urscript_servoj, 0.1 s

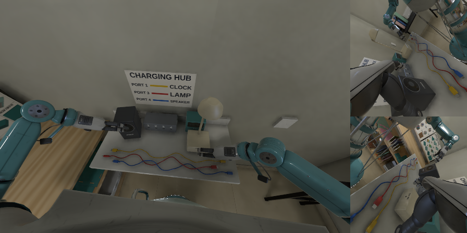R joints 14 52 -39 125 59 -54 -50, 344 -160 97, 34 0 -94, -1 100 0, 96, tips 15 -34 108, 21 127 109, 4 128 109. L joints -5 48 18 117 82 -83 -76, 370 354 178, 33 6 -94, -14 99 1, 96, tips 15 31 112, 21 -124 112, 4 -125 113. Torso joints 400. Base. Camera 115 9 631, 63 7 -77, 11 -99 0
servoj([0.2466, 0.9130, -0.6850, 2.1893, 1.0225, -0.9411, -0.8727]) # right
rq_move(0) # right
set_thumb([0.015, -0.034, 0.108]) # right
set_index([0.021, 0.127, 0.109]) # right
set_middle([0.004, 0.128, 0.109]) # right
servoj([-0.0948, 0.8318, 0.3109, 2.0411, 1.4388, -1.4417, -1.3185]) # left
rq_move(0) # left
set_thumb([0.015, 0.031, 0.112]) # left
set_index([0.021, -0.124, 0.112]) # left
set_middle([0.004, -0.125, 0.113]) # left
set_torso([0.400])
set_base([0.000, 0.000, 0.0000])

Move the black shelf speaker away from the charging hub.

servoj([0.3373, 0.7251, -0.7691, 2.0902, 0.9113, -1.0153, -0.8389]) # right
set_thumb([0.015, -0.031, 0.110]) # right
set_index([0.021, 0.125, 0.110]) # right
set_middle([0.004, 0.128, 0.111]) # right
servoj([0.0619, 0.8179, 0.1506, 2.0229, 1.3541, -1.4021, -1.1906]) # left
set_thumb([0.015, 0.028, 0.113]) # left
set_index([0.021, -0.119, 0.116]) # left
set_middle([0.004, -0.120, 0.117]) # left
set_base([0.000, 0.000, -0.0001])
